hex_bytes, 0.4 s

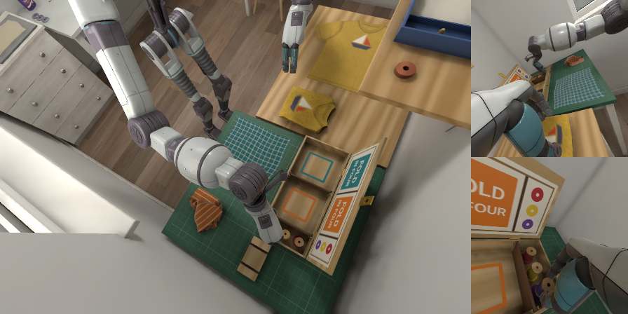R -13 795 29, 0 100 1, 26 1 -96, 12, tips 22 35 153, 24 79 155, 9 56 79. L 85 663 600, -1 100 -9, 16 9 98, 56, tips 21 -20 153, 30 -96 155, 6 -96 154. Base. Camera 1666, -16 93 33, 99 17 0

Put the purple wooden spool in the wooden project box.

803802845800800800FFF80080080080080080080080080080080080080080080087C800800800800800800800800800800800800
